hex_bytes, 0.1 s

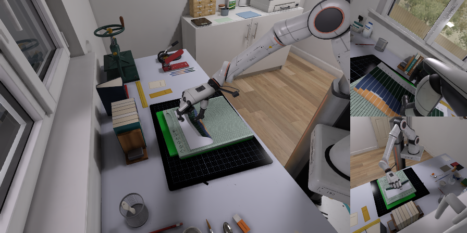R 14 650 657, -33 92 -20, -87 -38 -32, 33, tips 22 29 160, 22 104 162, 9 62 106, -14 57 94, -31 55 84. Camera 731, -5 68 73, 100 8 0

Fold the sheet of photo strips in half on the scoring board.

8117D57DB81C80580DC17800800800800800800800800800800800800800800800
